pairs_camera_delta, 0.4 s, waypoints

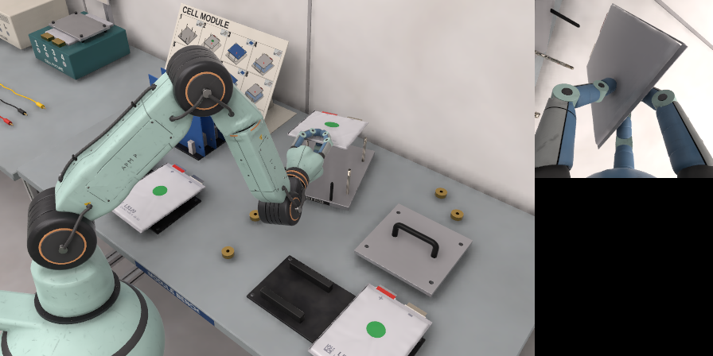R 127 -102 1341, 40 -66 63, -5 -71 -71, 4, tips 0 -18 145, 5 3 146, -5 3 146. Base. Camera 991, -2 -75 -66

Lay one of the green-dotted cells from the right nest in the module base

position x=+1 y=+69 z=+61 rotation rx=-2.9 ry=-0.8 rz=+1.5 grip=+17 thumb thumb_x=+0 thumb_y=+24 thumb_z=-13 index index_x=-26 index_y=-17 index_z=-25 middle middle_x=+27 middle_y=-15 middle_z=-24 | base forward=+0 left=+0 turn_left=+0.0
